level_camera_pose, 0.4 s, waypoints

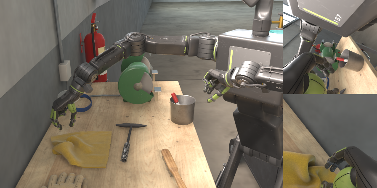R -305 558 1047, 0 100 0, -94 0 -35, 28, tips 15 26 125, 24 68 126, 6 68 126, -10 40 66, -21 39 60. L 242 430 1024, -48 82 31, -3 33 -94, 34, tips 16 -22 125, 24 -71 126, 6 -71 125, -10 -40 66, -22 -39 60. Camera 648, -1 38 92, 100 2 0
R424640512500600500406500465028t500500500i500500500m500500500r500500500l500500500 L560608506452582531497533406034t500500500i500500500m500500500r500500500l500500500

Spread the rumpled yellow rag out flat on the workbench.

R415643521499600500402499480028 Li500499500
